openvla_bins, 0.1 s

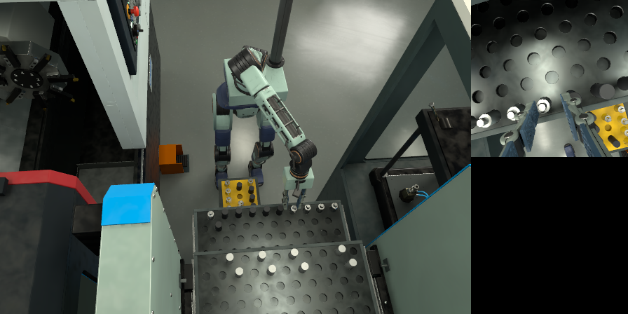R 212 174 1468, -2 68 73, -100 6 -8, 38. Base. Camera 1723, 4 -47 -88

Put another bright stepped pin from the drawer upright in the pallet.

129 132 135 128 128 128 70 128 128 128
